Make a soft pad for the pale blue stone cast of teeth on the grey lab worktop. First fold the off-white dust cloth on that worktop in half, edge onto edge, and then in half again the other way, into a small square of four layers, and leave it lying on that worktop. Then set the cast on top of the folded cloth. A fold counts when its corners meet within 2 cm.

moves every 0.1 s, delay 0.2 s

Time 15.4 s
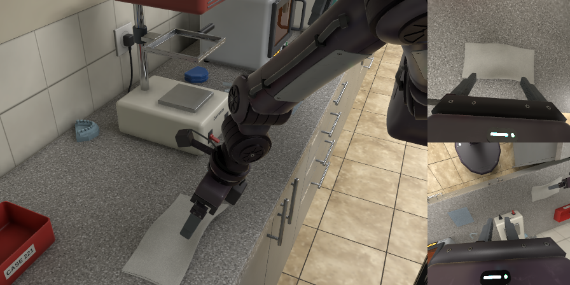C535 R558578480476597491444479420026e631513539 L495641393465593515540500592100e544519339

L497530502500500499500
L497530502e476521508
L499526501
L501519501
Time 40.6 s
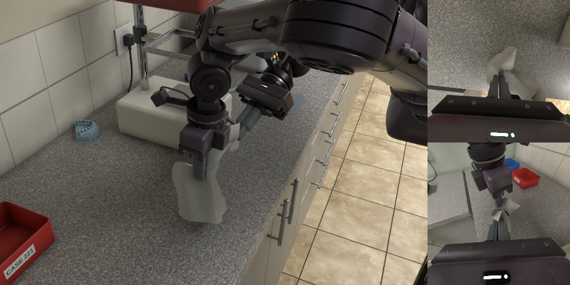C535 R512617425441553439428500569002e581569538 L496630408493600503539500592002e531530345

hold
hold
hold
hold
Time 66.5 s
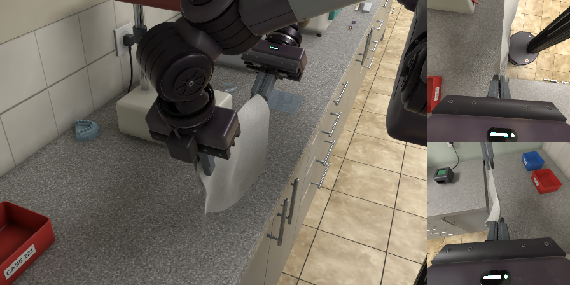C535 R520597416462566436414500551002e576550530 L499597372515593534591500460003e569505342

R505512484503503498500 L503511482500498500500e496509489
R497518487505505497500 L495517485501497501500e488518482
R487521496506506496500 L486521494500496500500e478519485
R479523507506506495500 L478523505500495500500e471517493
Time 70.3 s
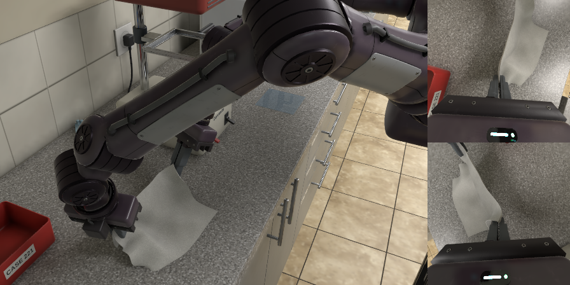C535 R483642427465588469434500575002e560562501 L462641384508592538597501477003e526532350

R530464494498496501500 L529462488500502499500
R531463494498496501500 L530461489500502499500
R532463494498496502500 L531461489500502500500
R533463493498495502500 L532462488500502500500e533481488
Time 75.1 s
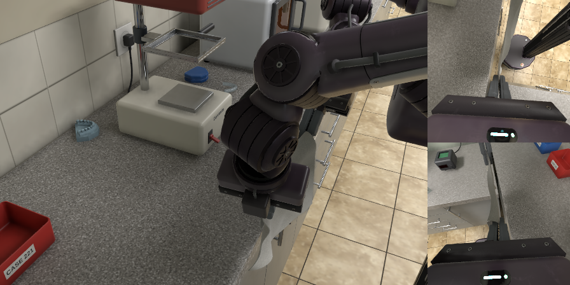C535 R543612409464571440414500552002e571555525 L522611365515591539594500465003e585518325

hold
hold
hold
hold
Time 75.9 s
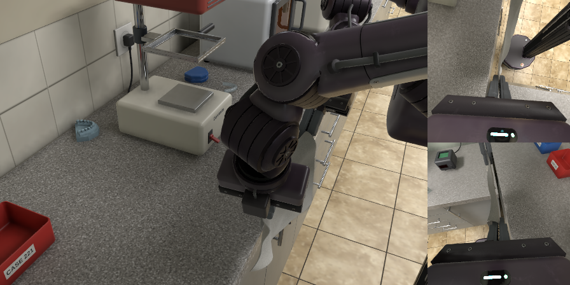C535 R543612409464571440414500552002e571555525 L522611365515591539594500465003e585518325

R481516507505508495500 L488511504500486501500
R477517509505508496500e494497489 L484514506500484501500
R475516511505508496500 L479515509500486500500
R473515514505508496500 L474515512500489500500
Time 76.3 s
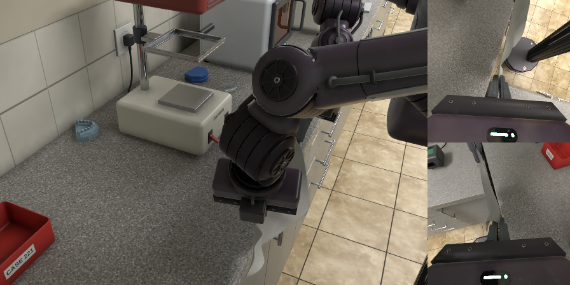C535 R535618412463577448420502560002e569555521 L517616367507591541599500484003e583523321

R472515515504507496500 L471515514499491501500
R472516515504507496500 L471515514499492501500
R472516515504507497500 L471515513500493501500
R473516514505507497500 L471514512500493501500
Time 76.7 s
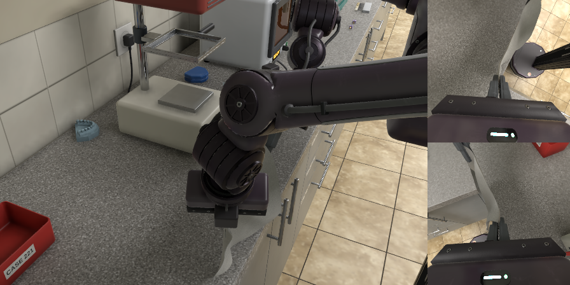C535 R522625417462582457427503569002e567556518 L504624372502591541600499498003e571531318

R474516514505507496500 L471514512500493501500
R474516514504507496500 L471515512500493501500
R474518514504507497500 L471517511499495501500e470540499
R476518512504506497500 L473517510499496501500
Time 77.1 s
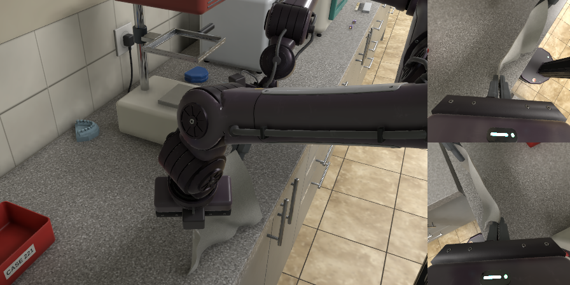C535 R509632422463586465434503575002e565558514 L491631378497591541600500507003e558542317

R481516510504505497500 L479514507
R487513508503504498500 L484510503500498501500
R489510507503504498500 L487509501
R488512509503504498500 L488511502
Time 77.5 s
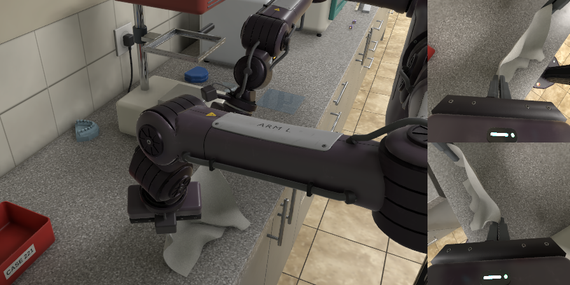C535 R500639425464588470440502580002e563560508 L480638382496591541599500511003e548562317

R484517511504505497500 L483515506e482543519
R480519512504505497500 L478518507e478526521
R480518511503504497500 L477517507e478515520
R481516511503504498500 L478515506e479509519
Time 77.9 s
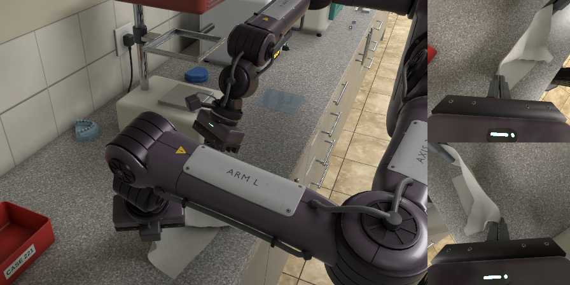C535 R492646427465590475444501583002e561563502 L473645384496591541599499511003e542583324

R484514510 L480512506499499501500e482506518
R485512509 L482510505e483505518
R485511510 L482510505e483503518
R485511510 L482510505e483502518
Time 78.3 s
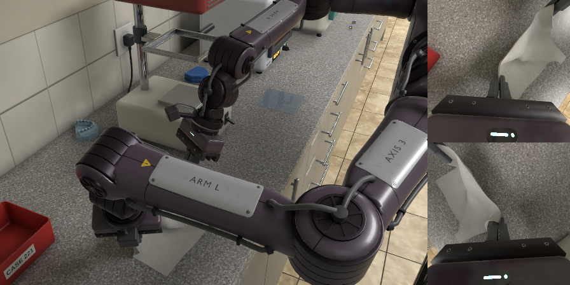C535 R483652430465591478447501585002e559567496 L463652388496591541599499511003e534586331

R486510509 L482508504e484500518
R490508508 L486506503e487499515
R496505506 L493502501
hold
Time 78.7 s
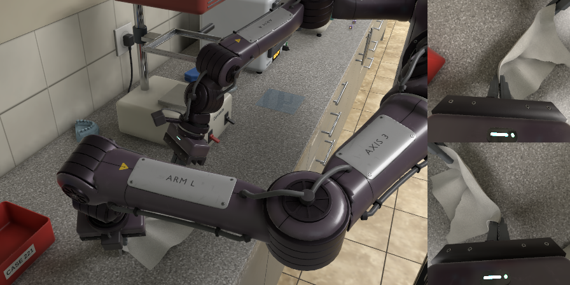C535 R476656433465591477447501585002e559570491 L456657390496591541599499511003e528586338

hold
hold
hold
hold
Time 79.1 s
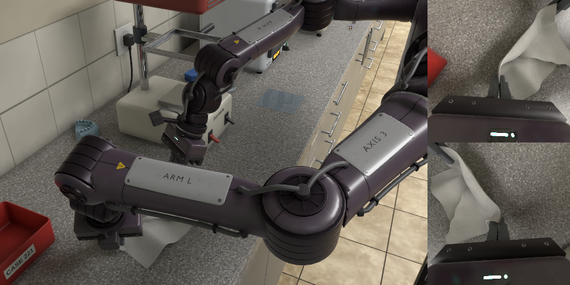C535 R476656433465591477447501585002e559570490 L456657390496591541599499511003e528586338

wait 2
R511494500501500500500 L509489494500502501500
R521484496500498500500 L518479490501504501500
R528474492499496501500 L526470487502504501500
R533469491499495502500 L531466485503505501500
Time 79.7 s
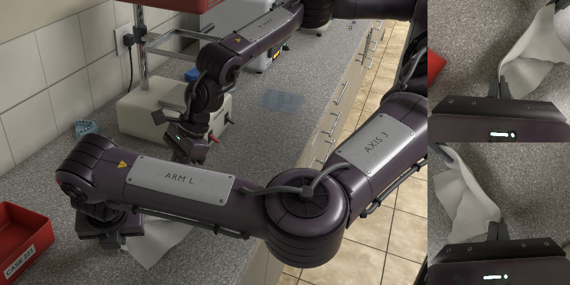C535 R479653431465590476445501584002e559568495 L459653389497591542600500508003e531584334

R535469490498494503500 L533465485503505501500
R535470490497493503500 L533467485503505500500
R535471489496491504500 L534469485502505500500
R537472489496489505500 L536469485502505500500
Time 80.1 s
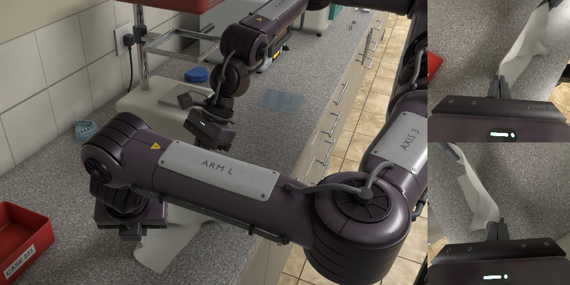C535 R493640426463587469438501578002e562561507 L473640383500589546600500501003e541574322

R539472488496488505500 L539469484502505500500
R541472487495488505500 L540471484502504500500e535462485
R542476487496490505500e509491517 L541474484502504500500e538467488
R543480487497492504500e507492512 L542478484502504500500e540470491
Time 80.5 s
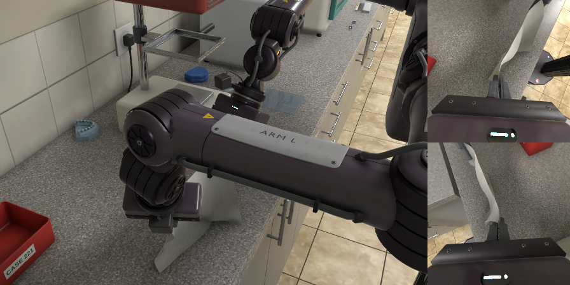C535 R509628420462581456425501566002e566557517 L488628377503588548600500494003e556557314

R543487487498494502500e504495507 L543485485e542472494
R543493487499496501500e501497501 L543491485501501500500e543477497
R543497488e498496495 L543495485
R542500489 L542499486
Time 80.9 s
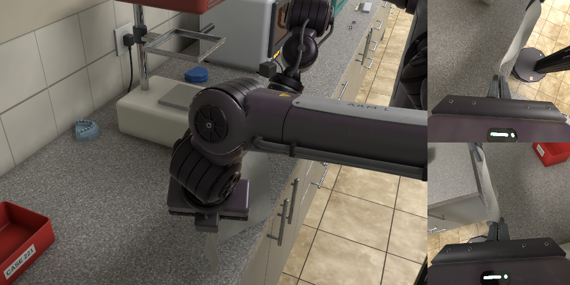C535 R527622414463578449419500559002e569555521 L506621370504587549600501491003e574544311

R535508491 L536506489
R527516494 L527514492
R515523497 L515521496
R505526501 L504525499
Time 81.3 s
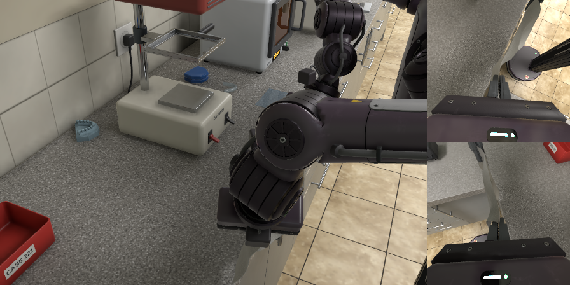C535 R542625409462578449419500559002e567556518 L521625365504587549600501491003e589539313

R496526504 L495525502500501500500
R489523507501501500500 L489522505499501500500
R483517510501502499500 L482515508498501501500
R478512513502502499500 L478509510498502501500
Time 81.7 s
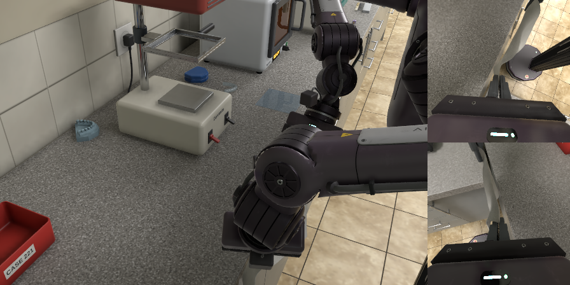C535 R540636410463578450420500559002e566562518 L519636366505587549599500489003e582542312

R476509514502501499500 L476507511498502501500e469520499
R475509514502501499500 L474508512498502501500
R474509513502502499500 L474507512498502501500
R474509513502502499500 L475508511497502501500
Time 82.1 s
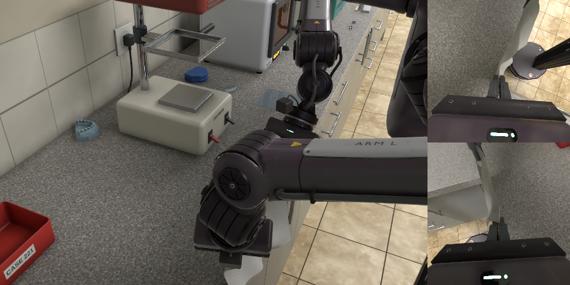C535 R529641414463579452421500561002e567564519 L508640371506588546599500486003e569549311

R475509513502502499500 L475507511497502501500
R476508513502502499500 L476507511498502500500
R478507512502502499500 L479507510498502500500
R482506510 L483505509498502501500
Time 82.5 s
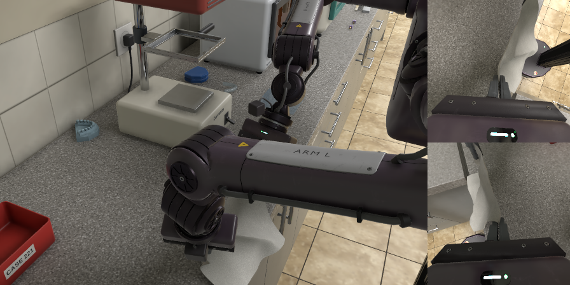C535 R517645419462581455423500564002e567565519 L496644376507590543599500483003e556559314

R490503506501501499500 L491502505
R498500503
L502498500
hold
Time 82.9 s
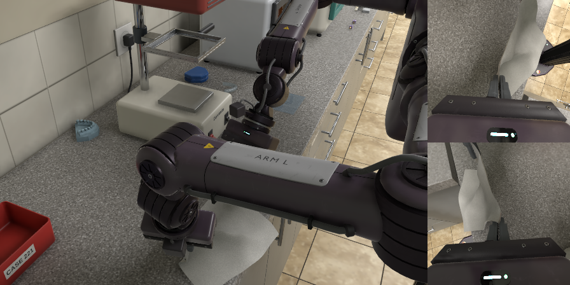C535 R511647422463582456424500565002e566566518 L491646378507591541598500482003e551564316

L501499500
hold
hold
hold
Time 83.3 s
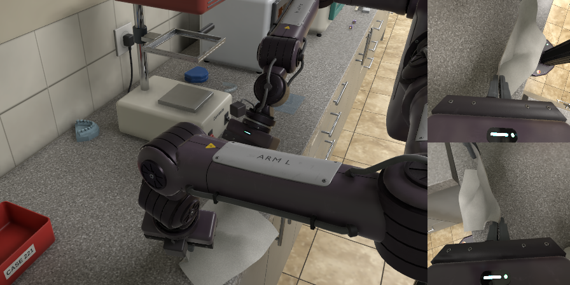C535 R512646422463582456424500565002e566566518 L491646378507591541598500482003e550564316

hold
R491500505501502499500 L490499504
R479500509503503498500 L478500509498501501500
R472501511503504497500 L473502511497502500500
R470501511503505497500 L471502512497502500500
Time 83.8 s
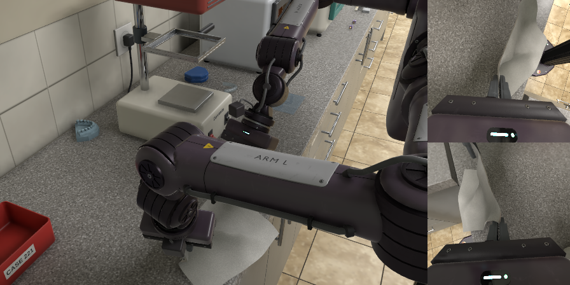C535 R509647423463583458425500566002e565565516 L488646379507591541598501481003e546568319

R470500512504505497500 L472501512498501501500e470516524
R471499511504504497500 L473501512497501501500e472508526
R473499511503504497500 L473500512497501501500e472502528
R473500511503505497500 L473501512497502501500e473498530
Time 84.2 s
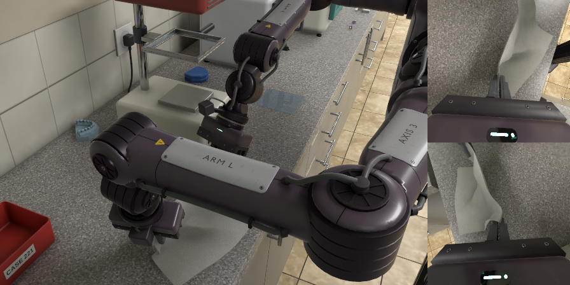C535 R495647428465587465430500571002e562564509 L474647384508592538598500479003e534575328

R476502509503505498500 L476503510e476498528
R484505506503504498500 L483505507498501501500e483498522
R497509501 L496509502e492498510
R508512497 L508512497e501498498
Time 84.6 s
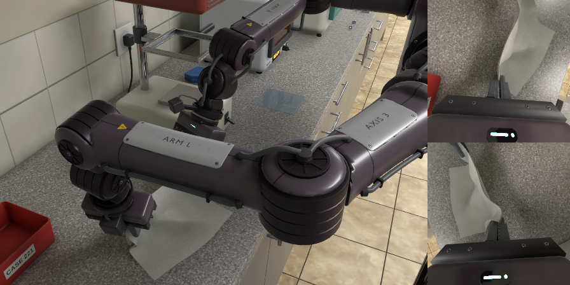C535 R483649432466590471434500575002e560565500 L463649389509594534597500477003e524574339

R514513495 L514513494e504499493
R513513496 L514514495e505499494
R509513498 L509513497
R503511501 L503511500
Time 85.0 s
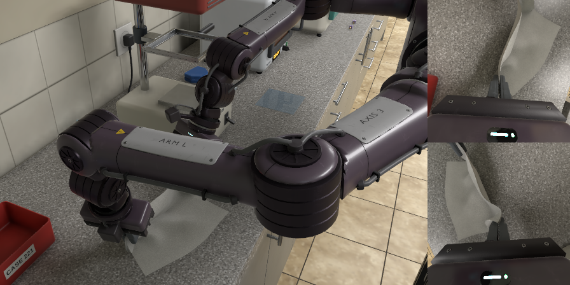C535 R486654430467590472435500576002e560568500 L465654387508594533597500477003e527573336

R497508504 L497507503
R492506507 L491505505e488498515
R488505509 L487506507e486496518
R487504508 L487506507e489497516
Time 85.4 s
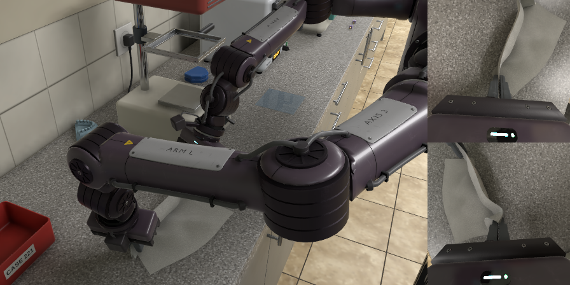C535 R486657430466589471435500576002e560570499 L465657388508594534597500477003e525573338

R492504506 L492505504e492499511
hold
hold
L501505499
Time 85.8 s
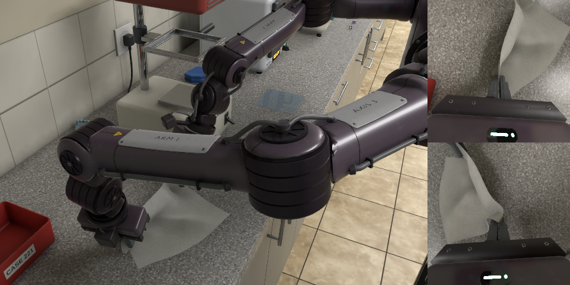C535 R481658432466590471435500576002e560570497 L461657390509594534597500476003e522571342

R501500500500500500500 L501500500500500500500
hold
R501500501
L501500500
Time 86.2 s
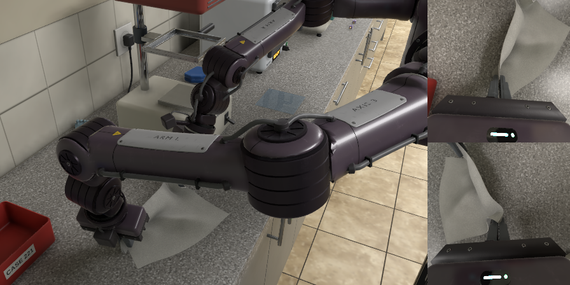C535 R481657432466589471435500576002e560570497 L461657390509593535597500476003e522571342

hold
R502499501 L502499500
hold
hold
hold
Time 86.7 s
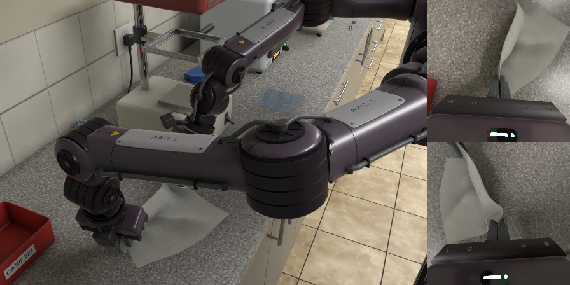C535 R481657432466589471435500576002e560570498 L461657390509594534597500476003e522571341

R502499501
L502499501
hold
hold
R502499500500500500524 L502499500500500500523
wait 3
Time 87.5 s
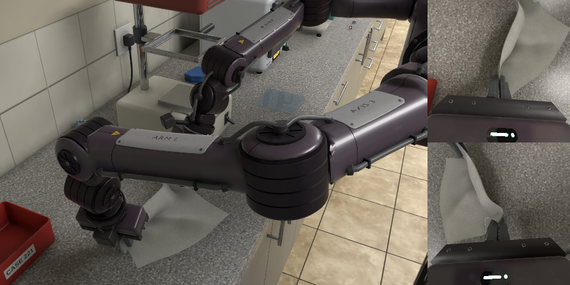C535 R481657432466590471435500576002e560570498 L461657390509594534597500476003e523571341

hold
hold
hold
hold
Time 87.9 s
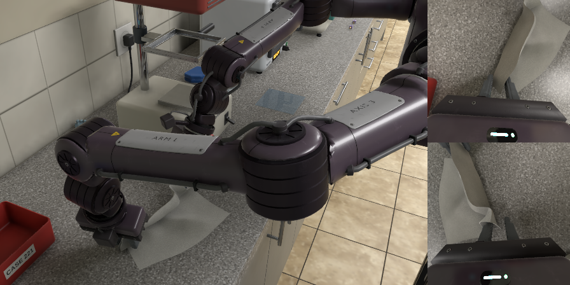C535 R481657432466590471435500576026e560570498 L461657390509594534597500476026e523571341

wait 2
R503499503500500500497 L501492500499500501503
R504499505 L501485500499500501518e499489502
R504497504501500500500 L502481500499498500500e497487501
R504495503 L503481500499495499500e500489501
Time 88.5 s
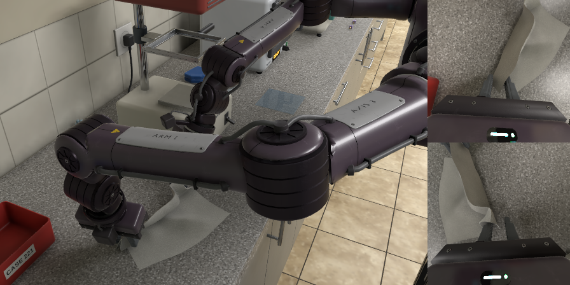C535 R481657433466590471435500576026e560569499 L460654390508594534597500476026e523569340

R504494502500500500500 L504486500498490497500e499491501
R504494502 L503492499497486495500e497491505
R504494502 L503495500496484495500e497498504
R503492502 L503494501496483495500e497498504
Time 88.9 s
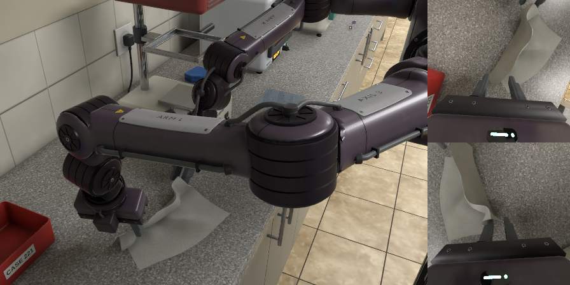C535 R483656434467590472435500576023e560568500 L461648389507595532599495490044e523564340

R505494502 L505496499496483495500e498500503
R504494502 L504496500496484495500
R505494502 L504498499496484495500
R504494502500500500521 L503497500496484495500
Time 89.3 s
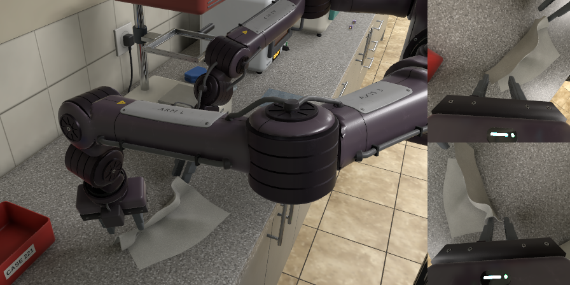C535 R483653434466590472435500576023e560566502 L462646389507596528598488516044e523564340

R504494502 L504497500496484495500
R505494500500499500500 L504497500497483495500e497495505
R506493498 L504497500497483495500e496493505
R507492496500498500500 L503496500496484495500e495491507
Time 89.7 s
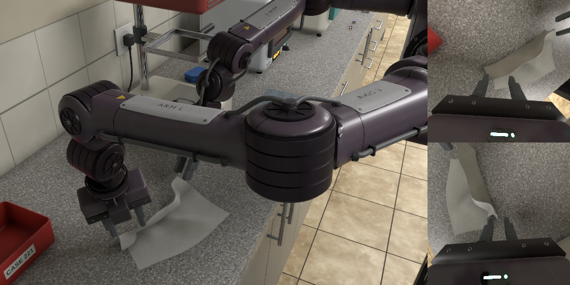C535 R485650435467590472435500576024e561565503 L463646389508597525589482541044e523563340

R507492495 L504497500496484495500e495491509
R507494495501499499500 L503497500496484495500e495494508
R507493496501499499500 L503498500496483495500
R508493495500498500500 L504499499496483495500
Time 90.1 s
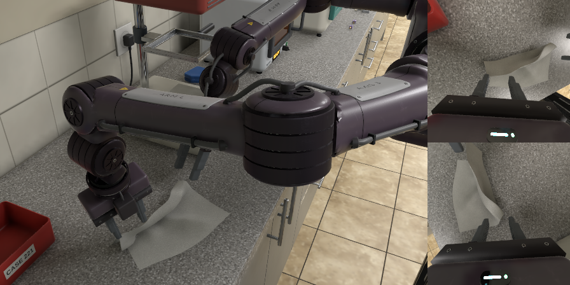C535 R487648433468590472433500574044e561563503 L463645389510597521575478563044e522559342

R508494494500498500500 L504498499496484495500e495495509
R508495493501497499500 L504497500496484495500e495494509
R509496491501497499500 L503497500496484496500e495494510
R509496491500497500500 L504499500497484495500
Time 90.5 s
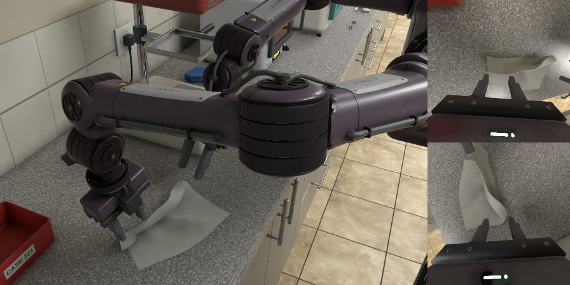C535 R490645430470591471431500572044e561561503 L464644388513598518554478581044e521558344

R508496492500497500500 L504498500497484495500
R508495493501498499500 L504499500496483495500
R509496492501498499500 L503499500496483495500e495496510
R509498491501497500500 L504499499496484495500
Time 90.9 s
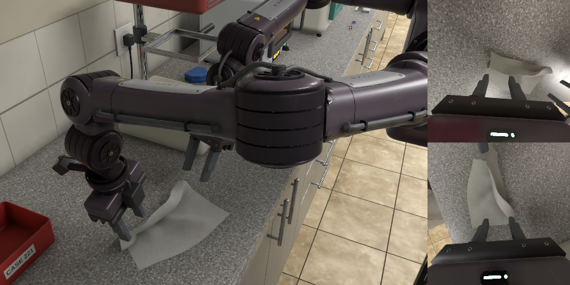C535 R493644426471591471428500569044e560560501 L465644388516597517530479593044e520557346

R508499491501496500500 L504498500496484495500
R508499492500496499500 L504499500496484495500e495498510
R509499492500497499500 L503499500496484495500e495495511
R509499491501497499500 L503498500496483495500
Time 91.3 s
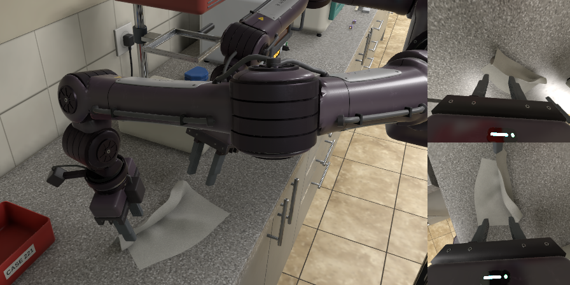C535 R496643422474592470424500565044e560560499 L466644388519597515504484599044e519556349

R508499491501497499500 L504499499496483495500
R507499492501497500500 L504499499497484495500
R507499494500498500500 L504499500497484495500e496498509
R506499496500498500500 L504499500496484495500e496496510
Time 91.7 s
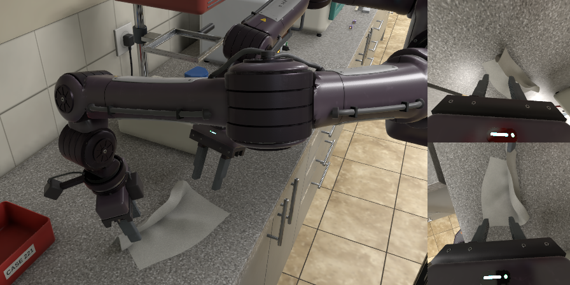C535 R499643418476593471421499562044e559559496 L466644387523596516478490597044e518556351

R505499496500498500500 L504498501496484496500e496500509
R505500496500498499500 L504499500496484496500e496501509
R505499495 L504500499497487496500
R505499496501499500500 L503499500498491497500
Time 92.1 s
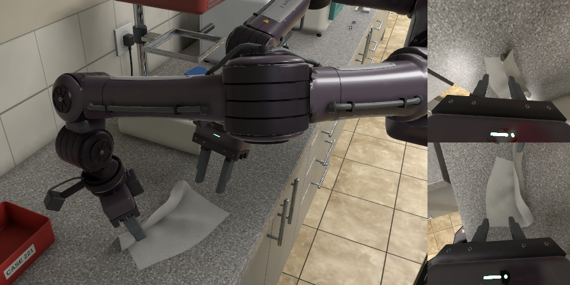C535 R500643416478593470420500559044e559559495 L467644387526595516454498589044e517554352

R504499498
R503499500500499500500 L502498501500499500500
R502499501
hold
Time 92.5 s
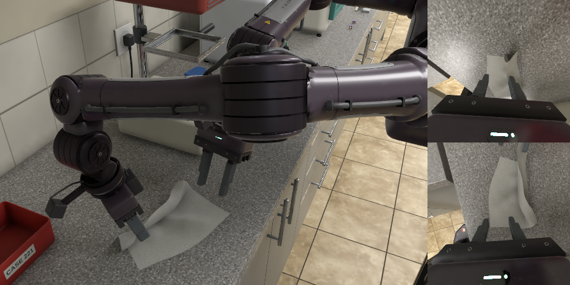C535 R501643414479593470419500558044e559559494 L468644387528595517447501585044e517555353

R502501500500500500491 L503501500500500500491
R504510498 L506509498500501501500
R505519497 L509518496
R506525497499500501500 L510524495
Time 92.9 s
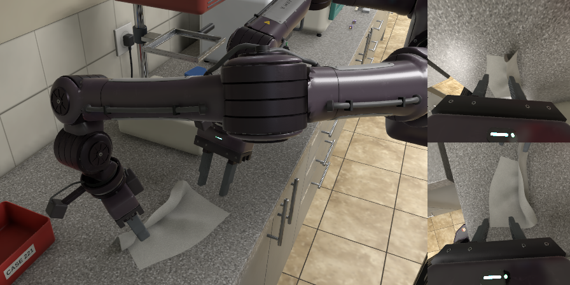C535 R502645414479593470419500558044e559560493 L468646387527595517447500585044e517555352

R505526497 L509525495500501501500
R504523499 L506522498
R503516500 L503517500
R502508501 L502508501
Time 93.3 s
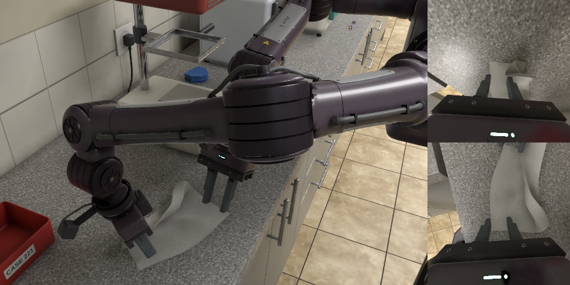C535 R503656413478593470419500558035e559566492 L471657385526595516448500586035e518560349

hold
L502499500
hold
hold
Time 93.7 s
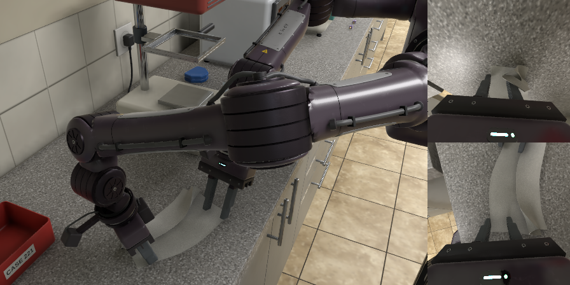C535 R503659413478593469419500558035e559568492 L471659385526595516448500586035e518561349

hold
R501499500 L502499501
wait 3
R501500501 L502500500
R501502501 L502501500
R502503500 L502502500
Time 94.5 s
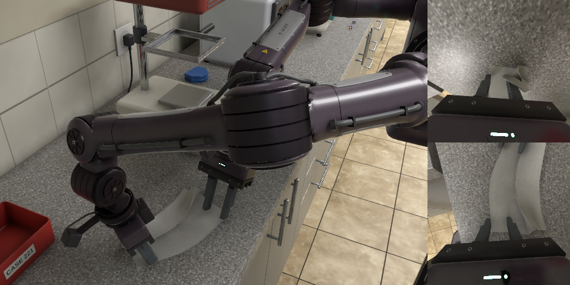C535 R503659412478593469419500558035e559568492 L471659385526595516448500586035e518561349

R502503500 L502503501
R501503501 L502503501
R501504501
R501505501
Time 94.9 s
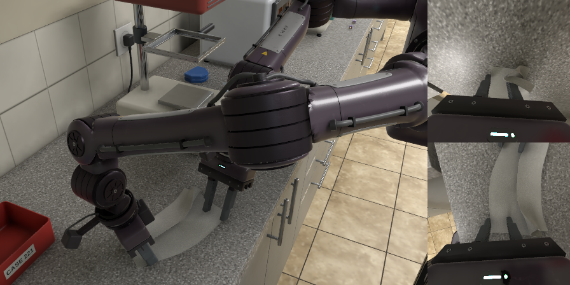C535 R503660412478593469419500558035e559569491 L471660385526595517448499585035e518561349

hold
hold
hold
hold
hold
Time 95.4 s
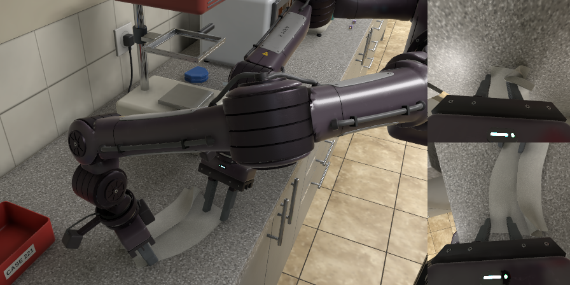C535 R503660412478592469419500558035e559569491 L471660385526595517448499585035e517562350

hold
L502503500500499500500
hold
L502503500500500500500
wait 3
